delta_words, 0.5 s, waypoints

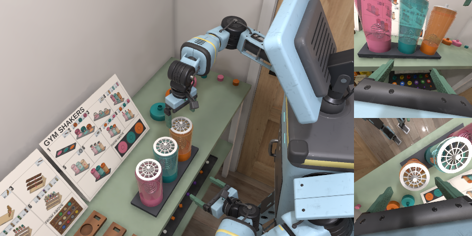R 14 874 809, 0 100 0, -73 0 -69, 110. L 95 1047 603, -66 30 69, 72 0 69, 96. Base. Camera 1106, 0 74 68, 100 0 0

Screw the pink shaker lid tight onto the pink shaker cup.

R right 10 away 118 ccw 16 L left 55 down 4 near 26 tipaway 1 ccw 1 tipleft 2 B500500500
